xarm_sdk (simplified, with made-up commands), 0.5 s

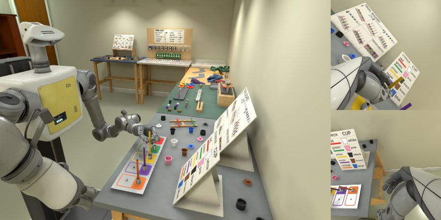R 477 -383 221, -27 64 -72, 84 -21 -50, 47, tips 13 19 134, 25 82 136, 7 82 135, -10 43 71. L 526 15 107, 45 -89 -7, -89 -45 0, 5, tips 17 -41 134, 26 -62 135, 7 -62 135, -11 -45 66. Base. Camera 760 -677 579, -21 89 -40, 97 23 1
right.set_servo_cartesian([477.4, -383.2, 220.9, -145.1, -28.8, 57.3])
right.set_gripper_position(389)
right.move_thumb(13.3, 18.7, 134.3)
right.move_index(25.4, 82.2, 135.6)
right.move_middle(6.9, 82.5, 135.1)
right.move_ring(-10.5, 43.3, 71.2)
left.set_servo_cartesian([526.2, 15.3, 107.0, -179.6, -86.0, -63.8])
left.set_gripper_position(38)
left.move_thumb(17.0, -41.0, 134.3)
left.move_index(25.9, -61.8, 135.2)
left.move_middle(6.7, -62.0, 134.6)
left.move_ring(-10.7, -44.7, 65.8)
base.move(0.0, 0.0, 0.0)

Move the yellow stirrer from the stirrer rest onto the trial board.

right.set_servo_cartesian([477.5, -383.1, 220.9, -145.1, -28.8, 57.3])
right.set_gripper_position(385)
right.move_thumb(13.2, 18.7, 134.3)
right.move_index(25.7, 82.0, 135.6)
right.move_middle(6.9, 82.2, 135.2)
right.move_ring(-10.3, 43.3, 71.8)
left.set_servo_cartesian([526.8, 14.2, 101.0, -183.6, -83.4, -59.9])
left.set_gripper_position(0)
left.move_thumb(16.0, -45.1, 133.3)
left.move_index(25.7, -60.4, 134.9)
left.move_middle(6.6, -60.6, 134.0)
left.move_ring(-10.7, -44.8, 65.7)
base.move(0.0, 0.1, 0.0)
